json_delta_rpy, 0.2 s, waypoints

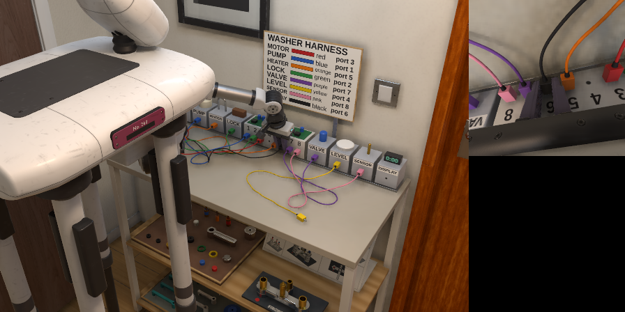R 838 -40 49, 34 0 -94, 1 100 0, 17. Base. Camera -544 -790 965, 70 49 -52, 57 -82 -1

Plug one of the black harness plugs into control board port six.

{"arm": {"position": {"x": -1.1, "y": 0.0, "z": 0.0}, "rotation": {"roll": 0.0, "pitch": -0.9, "yaw": 0.0}, "grip": 0.29}, "base": {"forward": 0.3, "left": 0.0, "turn_left": 0.0}}
